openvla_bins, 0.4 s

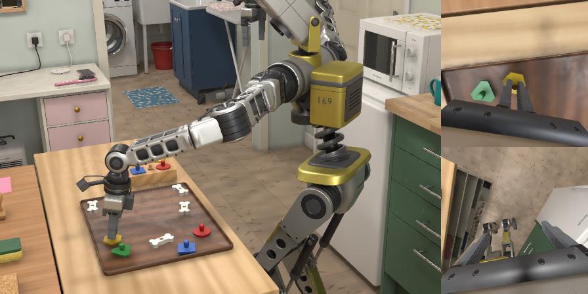R 124 -400 2279, 3 93 36, 54 -32 78, 110. L -279 220 1580, -14 92 36, 0 -36 93, 12. Base. Camera 800, -3 -93 -36

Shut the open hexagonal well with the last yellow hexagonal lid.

128 128 128 128 128 128 255 126 103 125 128 127 128 0 128 128 128
